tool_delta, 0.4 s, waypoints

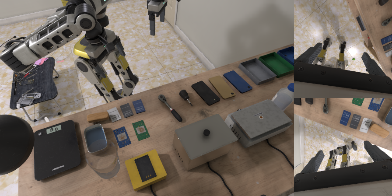R -146 498 565, 22 97 10, -58 21 -78, 110. L 36 486 808, 0 100 0, -39 0 -92, 110. Camera 732, -2 78 62, 100 3 0

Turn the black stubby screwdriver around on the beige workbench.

R630508588517506541500 L500500500
